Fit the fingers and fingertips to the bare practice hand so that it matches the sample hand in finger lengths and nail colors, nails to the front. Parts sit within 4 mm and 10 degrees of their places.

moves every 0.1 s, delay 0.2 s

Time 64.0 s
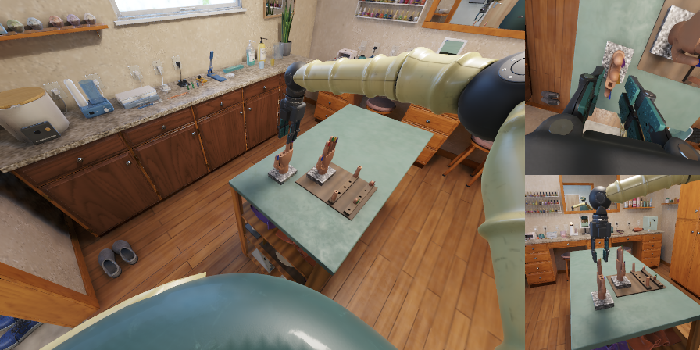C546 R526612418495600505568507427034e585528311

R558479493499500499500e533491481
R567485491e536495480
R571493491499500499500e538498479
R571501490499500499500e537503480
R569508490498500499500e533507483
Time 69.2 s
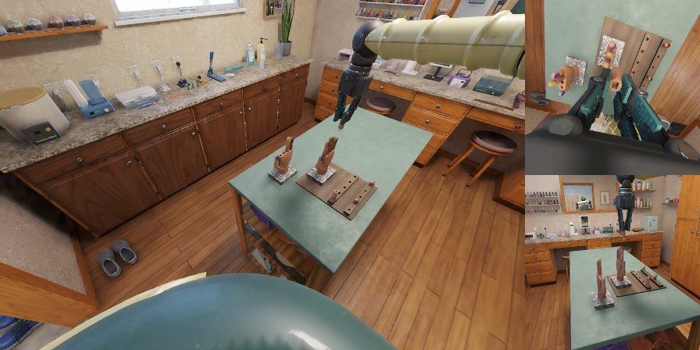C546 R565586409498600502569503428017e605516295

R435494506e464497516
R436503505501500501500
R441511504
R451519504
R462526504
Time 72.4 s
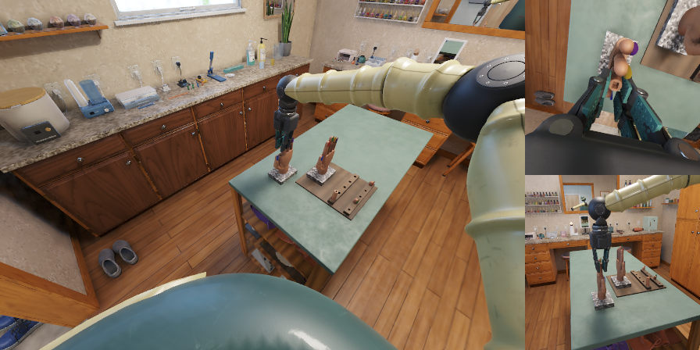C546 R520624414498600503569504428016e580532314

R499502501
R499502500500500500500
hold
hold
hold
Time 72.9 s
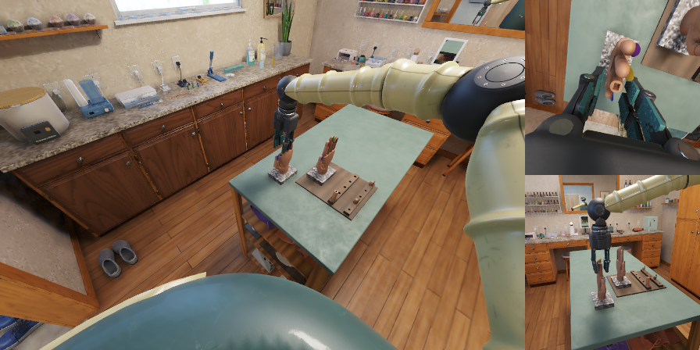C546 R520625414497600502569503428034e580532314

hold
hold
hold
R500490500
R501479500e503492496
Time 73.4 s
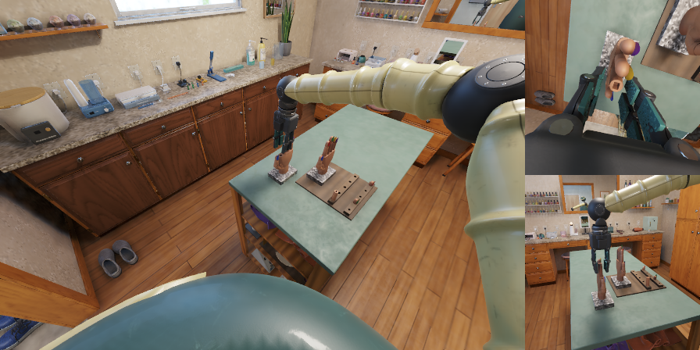C546 R520625414497600502569503428034e580532314

R504467497e506486492
R508462494e508481489
R516466489
R525475484
R538489477500500501500
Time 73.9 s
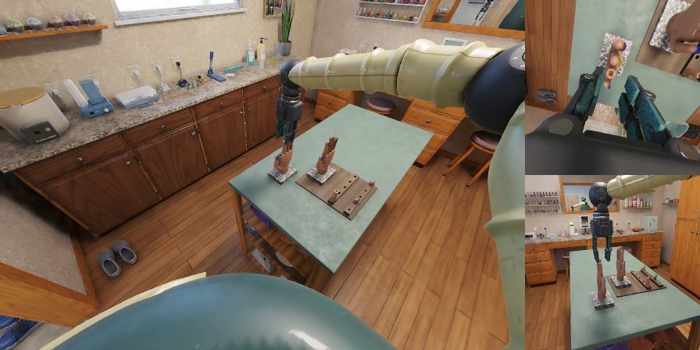C546 R523609412498600503569504428034e584524309

R548501471e546488472
R552511467e550495471
R552519465500500500500e549498470
R553527466500500500500
R554530468500500501500
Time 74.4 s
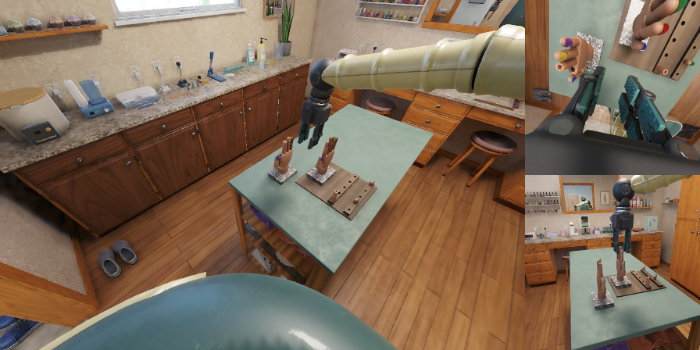C546 R545609398497600503569505428034e602518298

R554535469e542510472
R551537470500500500500e539513474
R548539471e535515476
R546540472500500500500e532516477
R541540475e528517480
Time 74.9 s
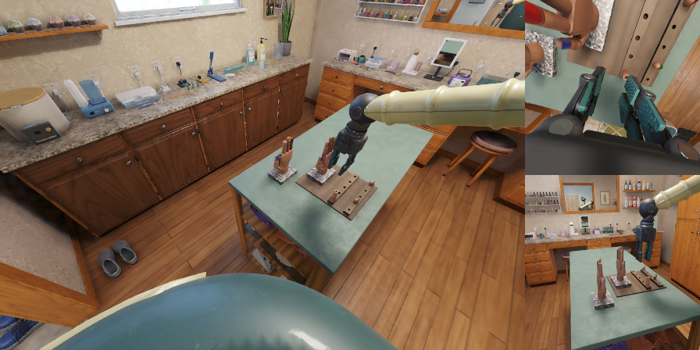C546 R575630379496600505569506428034e629523279

R535537479e523517484
R526534483
R518530486
R510523491
R504515495
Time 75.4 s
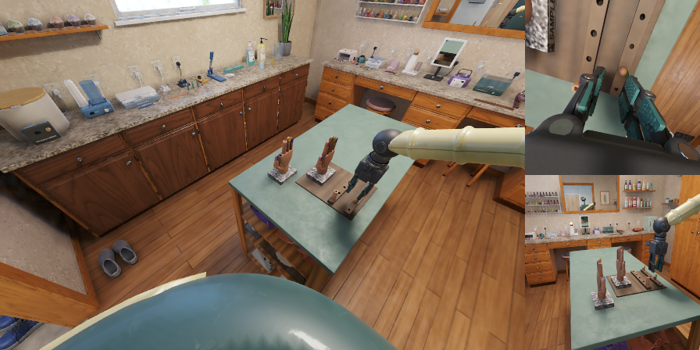C546 R591648369495600505569507428034e639530272

R501507499
hold
hold
hold
R499506500
R499513499
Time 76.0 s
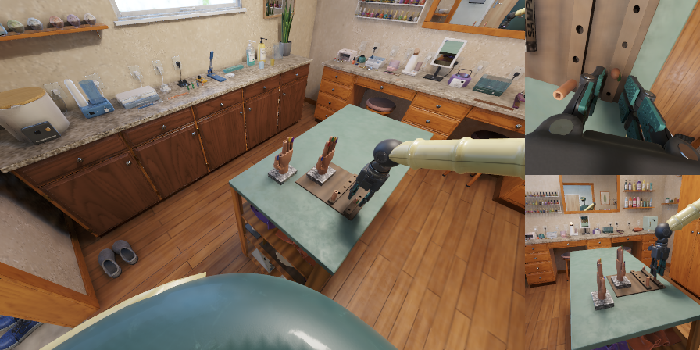C546 R594653367496600505569506428034e641533272

R499517499
R500515499e503511502
R500511499e503509501
R500507500501501500500
hold
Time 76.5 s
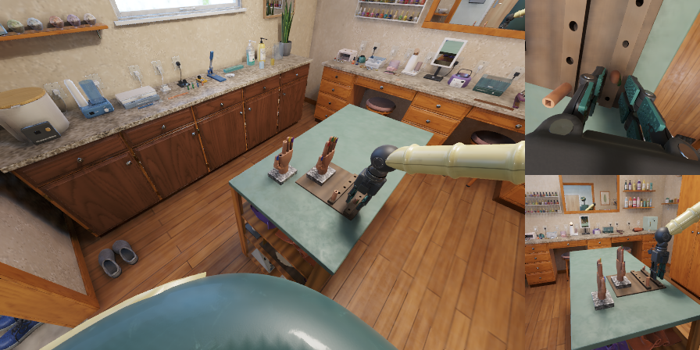C546 R593659367496600504569506428034e641537274

R499500500500500500500
hold
R500500500500500500476
hold
hold
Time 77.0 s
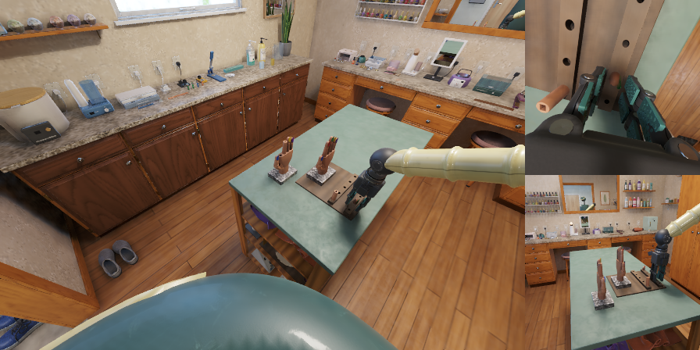C546 R593661367496600505569507428034e641538274

hold
hold
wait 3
R500492500
R499484501
R493474504
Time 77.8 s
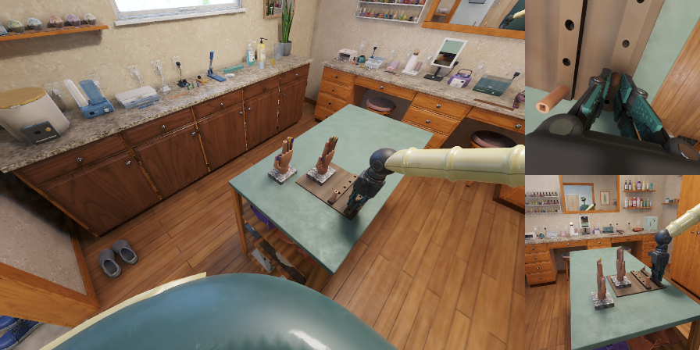C546 R593661367496600505569507427016e641538274

R485467509
R475460516e486483507
R465458522e481484513
R459458526e475484519
R455459528
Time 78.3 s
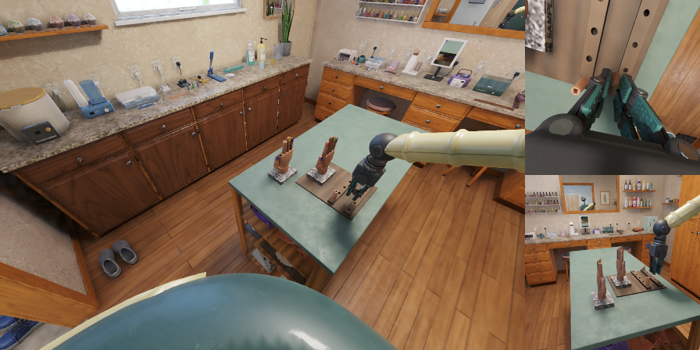C546 R588647371496600505569507428016e637530274

R454462530
R455463531500499500500e467490524
R454465531e467493524
R453469529e465494523
R450469531e461494524
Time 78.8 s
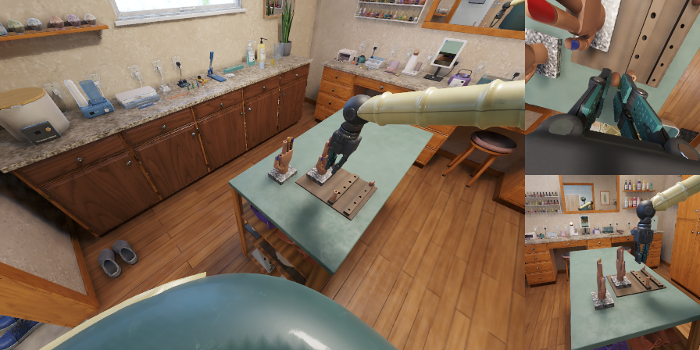C546 R564625386496600505569506428016e621522286

R449471532e459497525
R452475531
R454480530
R459487527
R463494522e468509518
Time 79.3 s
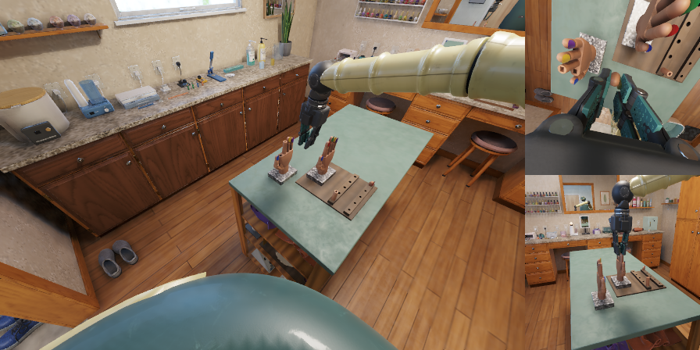C546 R538609403496600504569506428016e600520300

R472504517
R483513512501499500500
R491516506
R496514501
R499507499
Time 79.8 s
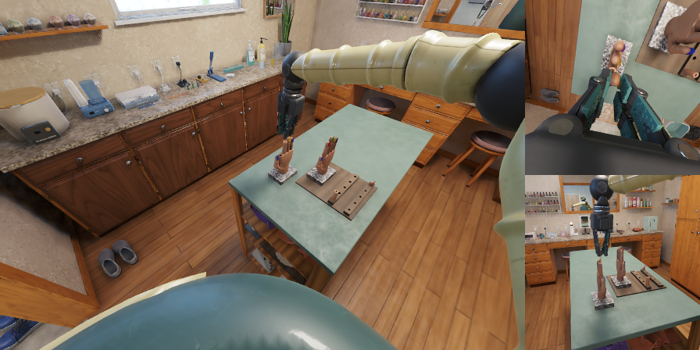C546 R521608414496600504570506428016e583525310

hold
hold
R500500500
R500501499
R500502498
R500504498
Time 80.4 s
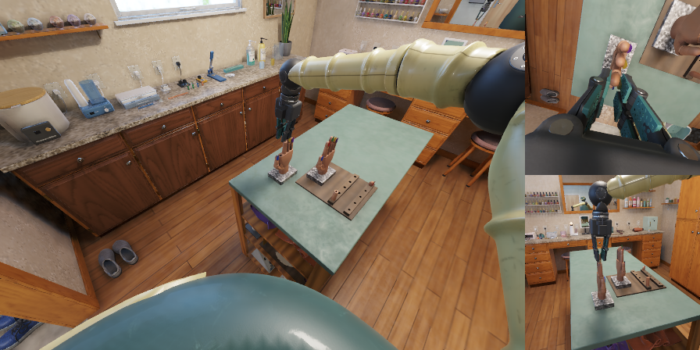C546 R520612414496600505570507429016e583526311

R500505499
R500506499
R500506499
R500506500
R500506500
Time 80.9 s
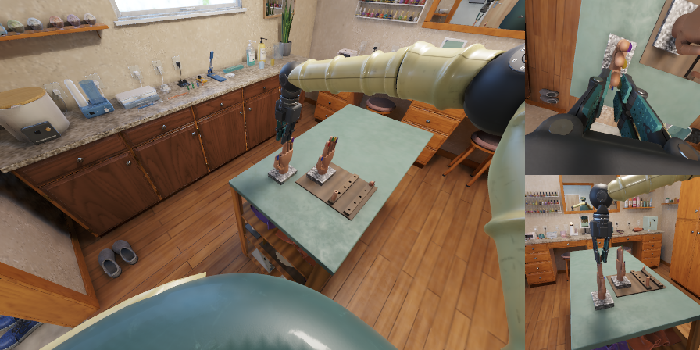C546 R520614414496600505570507429016e583527311

R501506500
hold
R500503499
hold
hold
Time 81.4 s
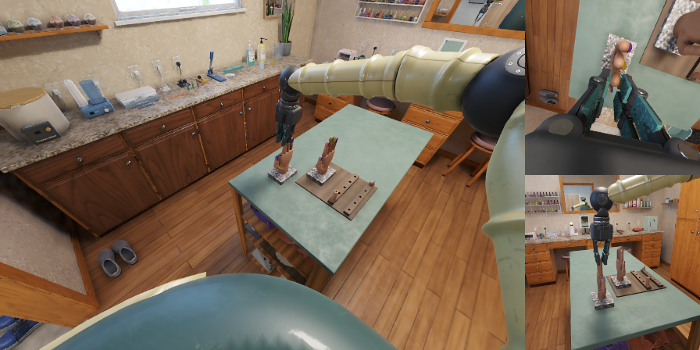C546 R520616414496600505570507429016e583528311

R500501499500500500518
R499500499
hold
R500499500
hold
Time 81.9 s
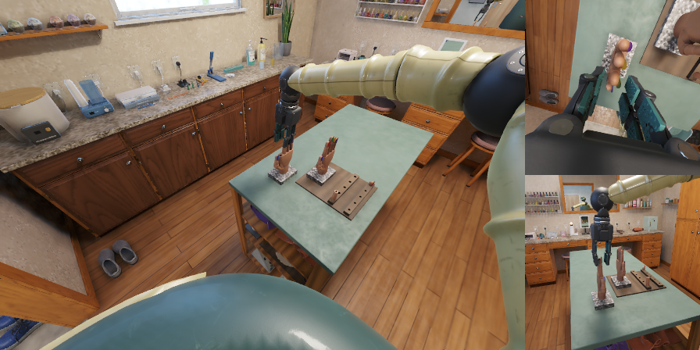C546 R520617413496600506570507429034e583527311

hold
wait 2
R500490501
R501479501e501494497
R503472499
R507473495
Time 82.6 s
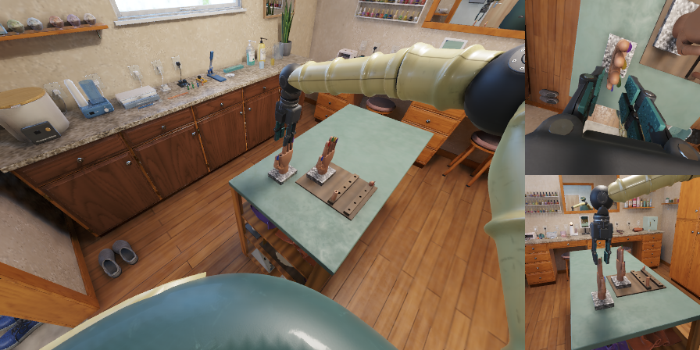C546 R520614414496600506570507429034e583527311

R514480488
R522491480499500500500
R534501474e534490480
R541511470499501500500e541495477
R544522467e541498477
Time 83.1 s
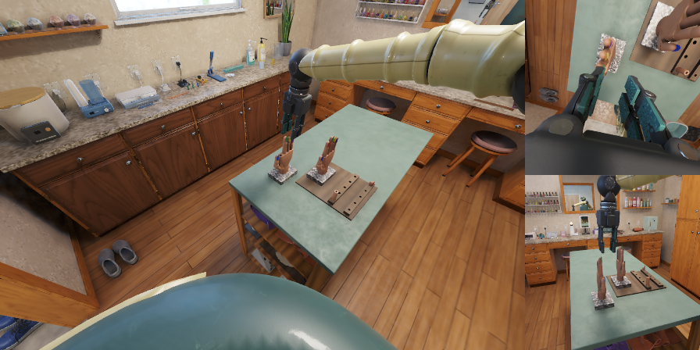C546 R528604407496600505570507429034e589519305

R543531466498500499500e539501478
R542536464498500499500e537504479
R541537464e536505478
R541538466e533507479
R540538468498500499500e530510482
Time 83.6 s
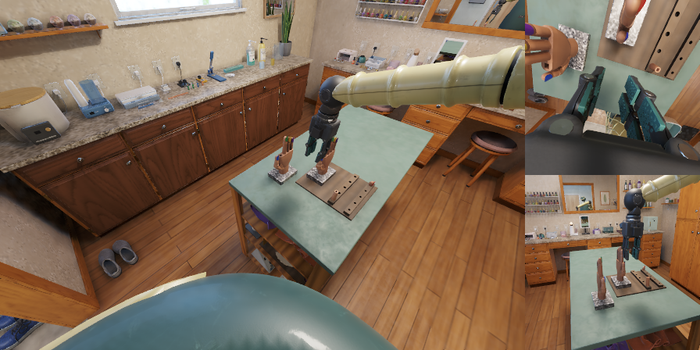C546 R551619389497600504569505428034e610518292

R533538473e525512486
R526537478e519512491
R519535484e513513496
R513531489e509513499
R507523494e504511502
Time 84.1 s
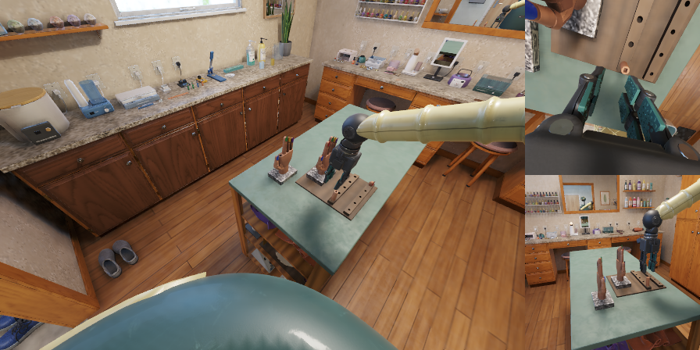C546 R569639374497600502569503428034e625524284

R502516498e501507503
R500508499e499503503
Re499501501
hold
hold
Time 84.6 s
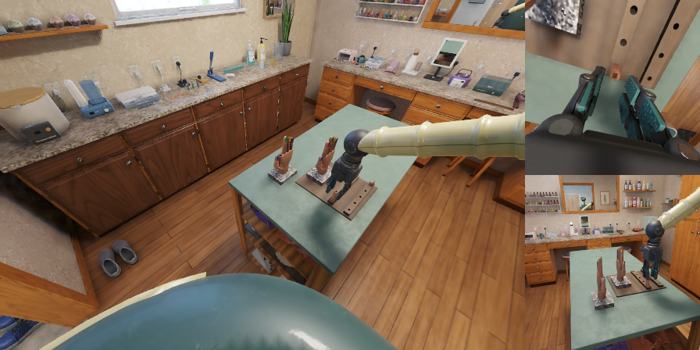C546 R572649372498600502569503428034e628529284

hold
hold
R499506502
R500513502500501500500
R500516501
R500514500
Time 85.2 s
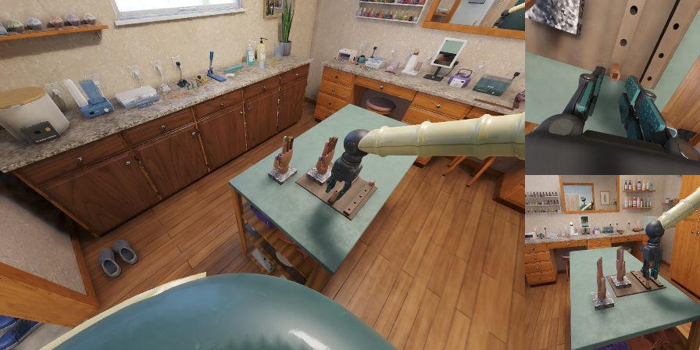C546 R571649372498600502569503428034e628529285

R500510500
R500506500
R500503500
hold
hold
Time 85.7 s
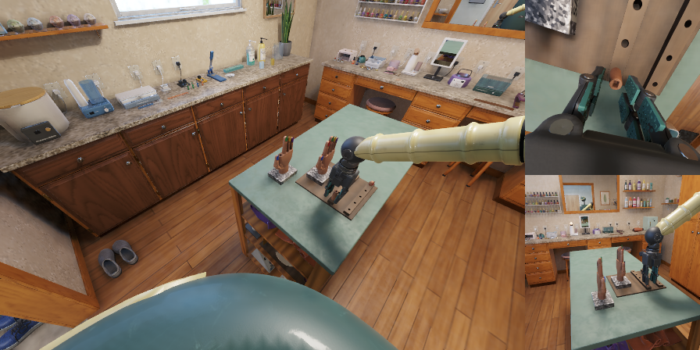C546 R571656373498600502568503427034e627532287

R500499500500500500475
hold
hold
hold
hold
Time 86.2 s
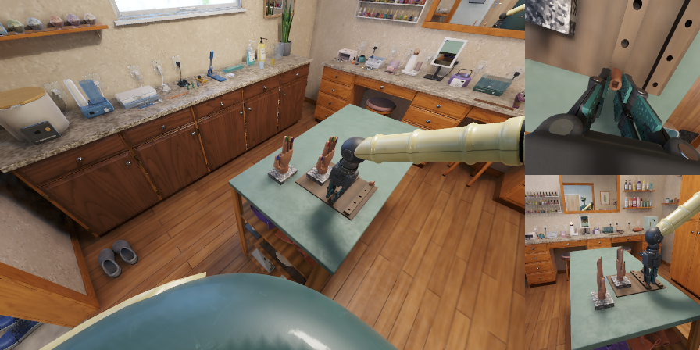C546 R572656373498600502568503427017e627532287

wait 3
R500493500
R499485501e502494496
R495475503e499490496
R489468506e494486498
R479460513e487483502
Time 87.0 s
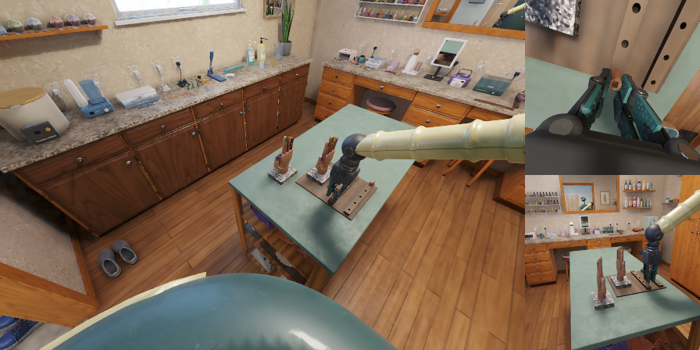C546 R571652373498600502568503427017e627531286

R471456519e480482507
R467456522e477484511
R466456523e475485512
R463456524500499500500e471486514
R458457526e467488516
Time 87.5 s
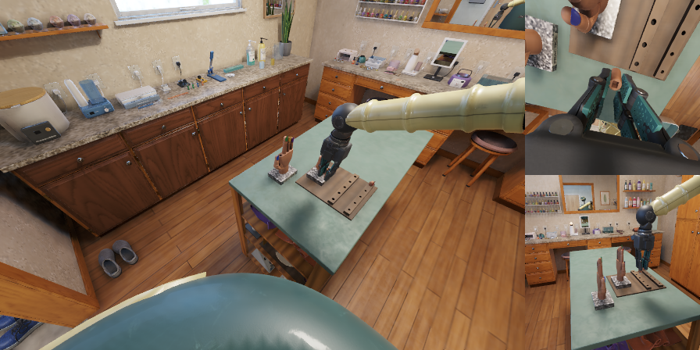C546 R558630382498600502568503427017e619522288

R455457529e464490518
R455459530e463493519
R457463529e462495519
R459466528e461497518
R461473525e463500517
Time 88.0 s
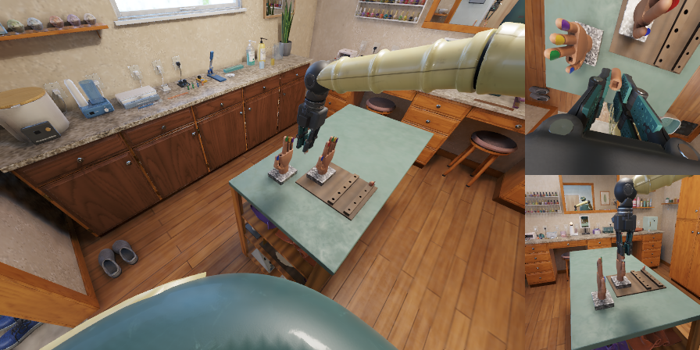C546 R536607396498600502569503428016e602516297

R465481522
R471491518
R478500515
R488514509
R496527504
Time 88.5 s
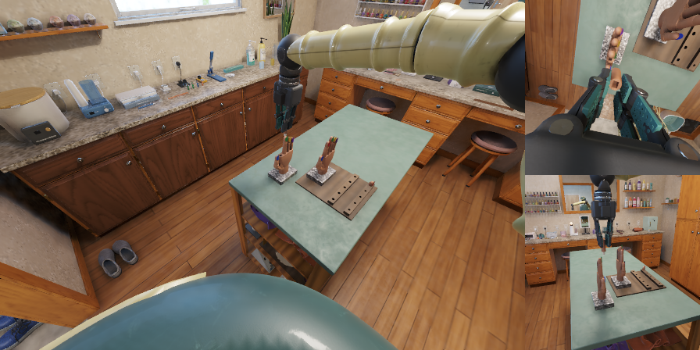C546 R517596408498600502569503428016e582517306

R501538500e505518507
R501543499
R501540499
R501531500
R501520499
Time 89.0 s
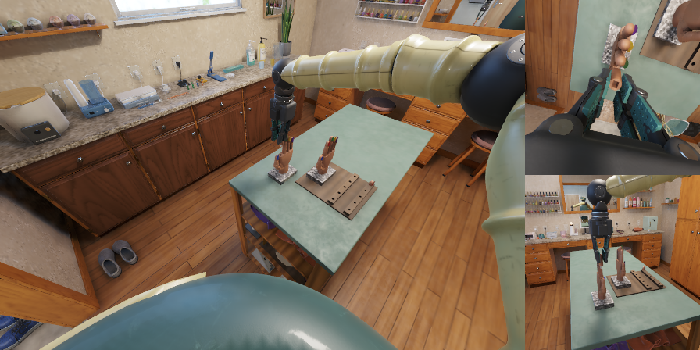C546 R515613410498600502569503428016e580524311

R502512499
R501506499
R500502500
hold
hold
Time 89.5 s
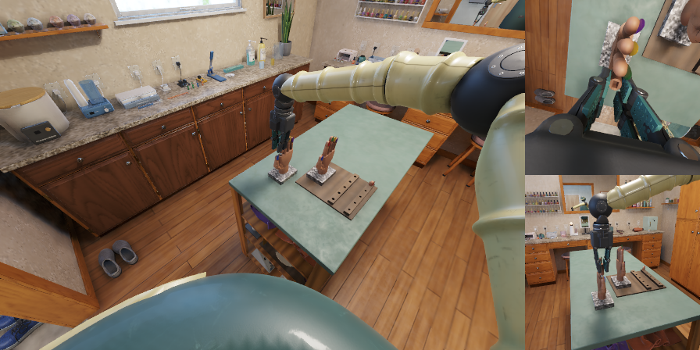C546 R516622410498600502569503428016e580528312

hold
R500502500
R500504500
R500505500
R500505500
R500505500
R500505500
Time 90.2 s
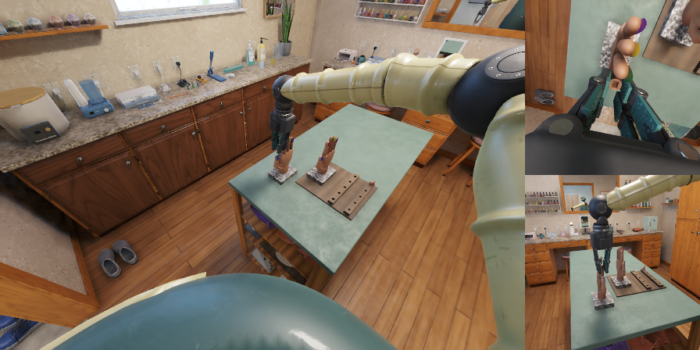C546 R516623410498600502569503428016e580529313

R500506499
R500508499e503506502
R500506500
R500505500
hold
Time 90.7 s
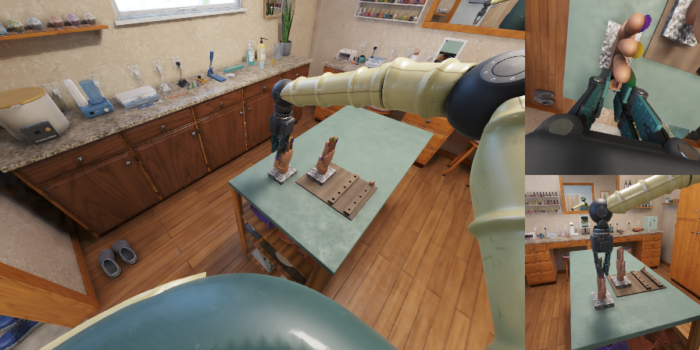C546 R516627410498600502569503428016e580531313

hold
R500502500500500500517
R500501500
hold
hold
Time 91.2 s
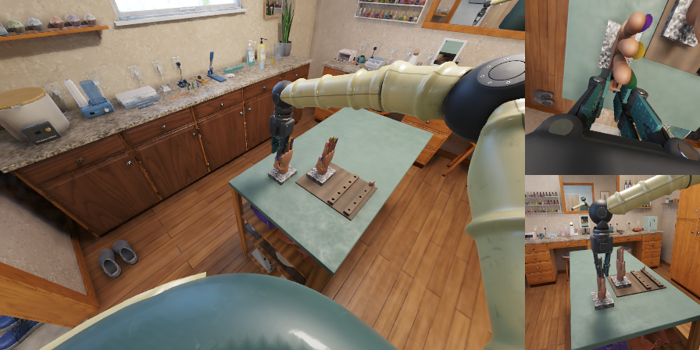C546 R516627410498600502569503428019e580532314

hold
hold
hold
R500490499
R500479499
R501467499
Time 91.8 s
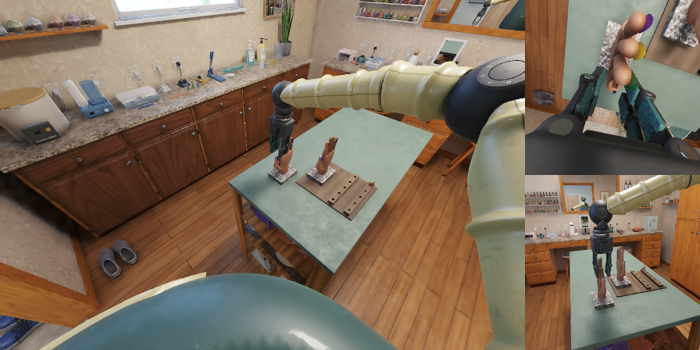C546 R516627410498600502569503428034e580532314

R504460499
R512456499e509483489
R521456498
R532462497
R541469495500500501500
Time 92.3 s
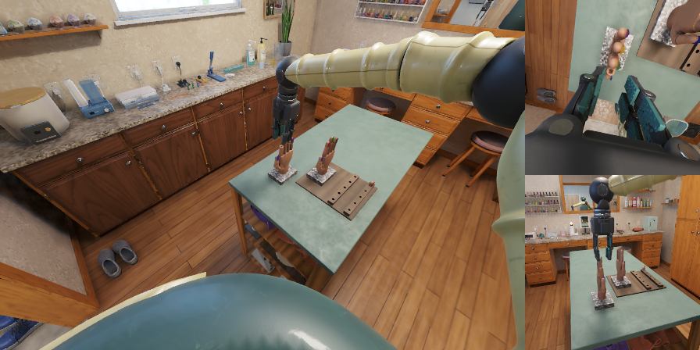C546 R520608409498600503569503428034e582523309

R550480492
R558489490e539496479
R562499488e542501478
R563507487500500500500e542504477
R561514487e539506478
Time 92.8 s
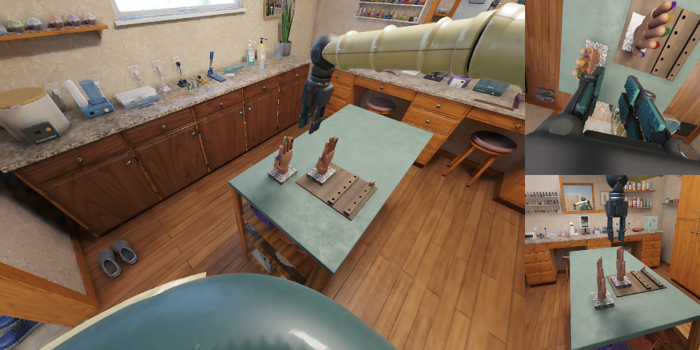C546 R545596406497600503569504428034e597516299

R557520487500500501500e537510479
R557525489e535513481
R559528490500500500500e534516481
R559530491501500500500e532518483
R557533492e529521485
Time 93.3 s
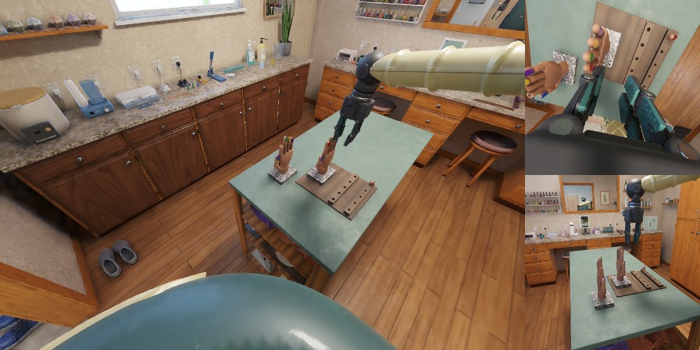C546 R577606399496600504569506428034e618521288

R552534493e525522488
R548538493500501500500
R545541492
R542544492
R531545494e514526496
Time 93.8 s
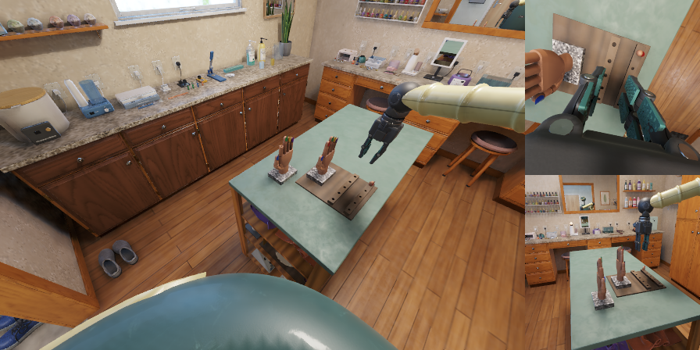C546 R606625394495600504569507427034e634532280

R522544496e512528498
R513539498e507522500
R507531499
R502523499
R499516500
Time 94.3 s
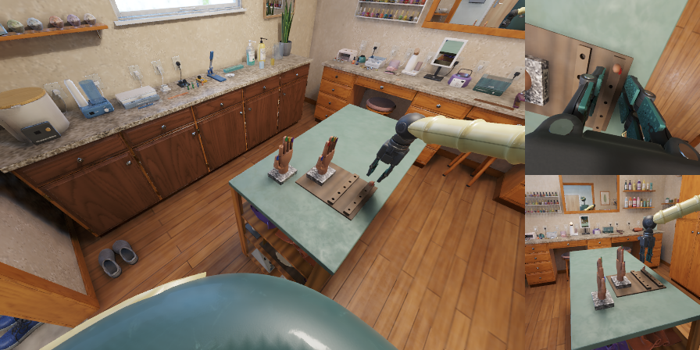C546 R619647392495600504569507427034e640546278

R499507501501500500500
R499502500
hold
hold
R499507500
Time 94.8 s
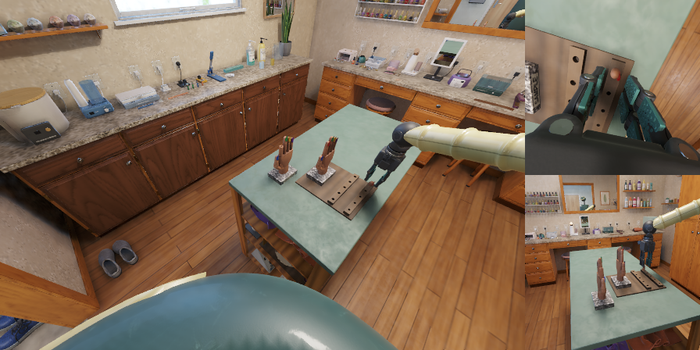C546 R620653392495600505569507427034e641549280

R499514500
R499518500
R500516499
R499511499
R499506499e502507500
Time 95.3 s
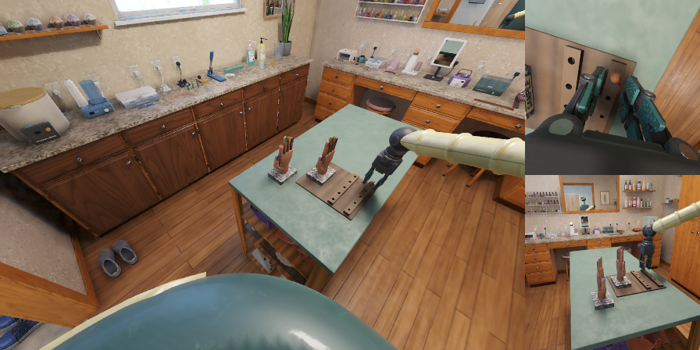C546 R619660392495600505569507427034e640552281

Re501503500
hold
hold
R499500500500500500476
hold
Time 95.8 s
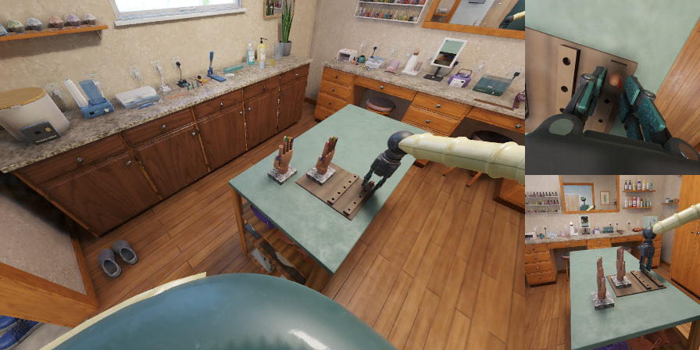C546 R619661392495600505568507427034e641553281

hold
hold
hold
hold
R500493500
R499485500
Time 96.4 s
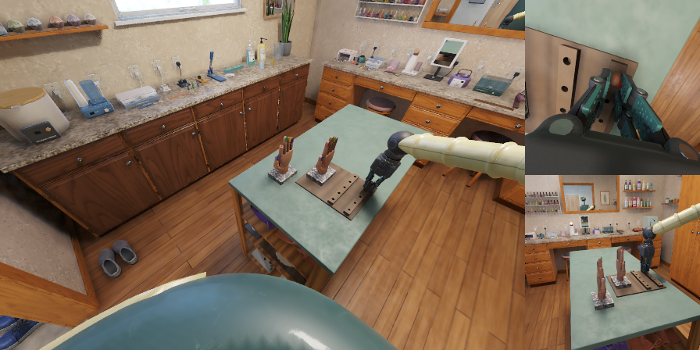C546 R619661392495600505568507427016e641553281

R497473500e500486496
R494463501e499482495
R488453504e495476497
R480449505e491472499
R470447507e487471503
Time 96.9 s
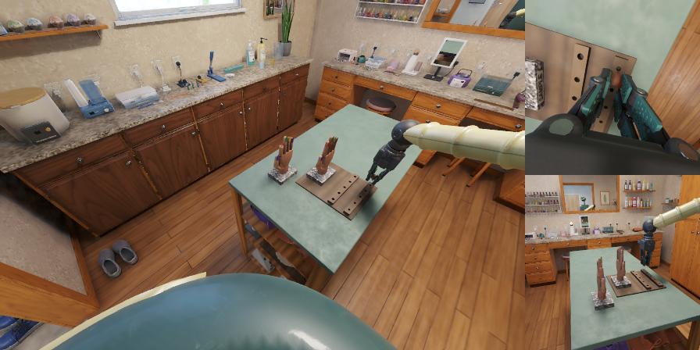C546 R616646392495600505568507427016e640545279

R462450508e483472506
R457453509e480474509
R453457509
R450460509500499500500
R447463509
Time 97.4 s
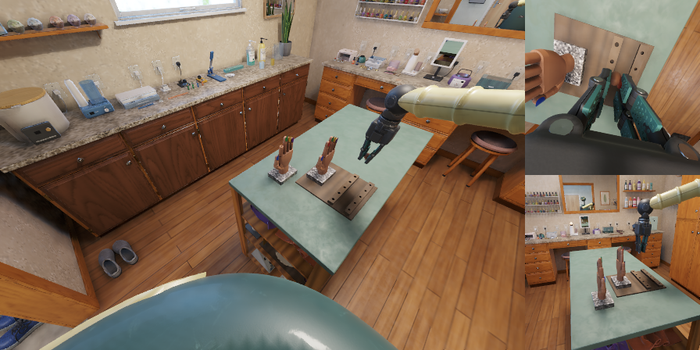C546 R596620397495600505568507427016e630530282

R444467508e473483514
R441471508e472486516
R440476509e469487517
R440481509500499501500e467489518
R439483508e466491518
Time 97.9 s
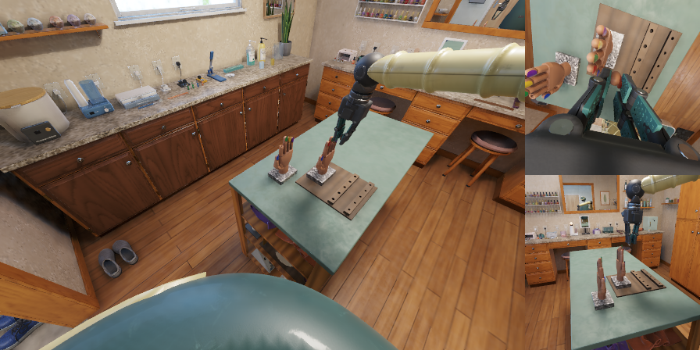C546 R569604401495600505569507428016e618521288

R439484509e464492519
R436490511e461496521
R435498512e458501523
R441506511e462504520
R451512508e468507517
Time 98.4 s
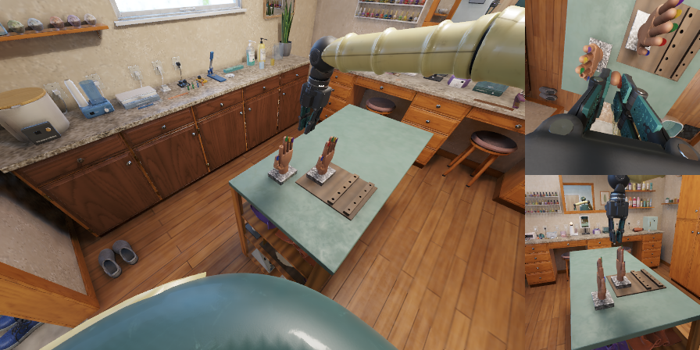C546 R536596406495600505570507429016e599517299

R467519504
R481525502
R492530502
R499531501
R501524500
